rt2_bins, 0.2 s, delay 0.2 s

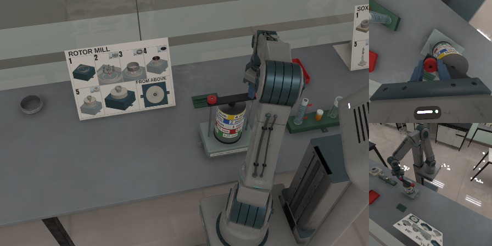R -96 -421 275, 0 0 -100, 80 60 0, 31. Base. Camera 333 424 1238, -12 -61 -78, -98 20 0

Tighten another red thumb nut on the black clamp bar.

0 128 128 128 127 128 47 201 128 128 128
